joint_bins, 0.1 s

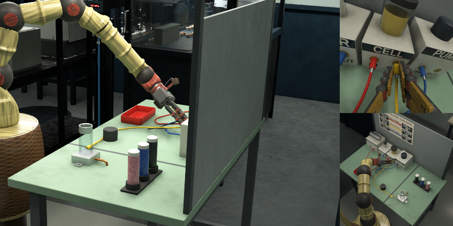R joints -23 16 55 67 -83 45 -81, 763 97 67, 66 -48 -58, -34 -87 35, 13. Torso joints 124. Camera 681 -1843 720, 0 95 -30, 100 1 4

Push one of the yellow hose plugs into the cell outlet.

128 129 127 127 128 128 127 0 128
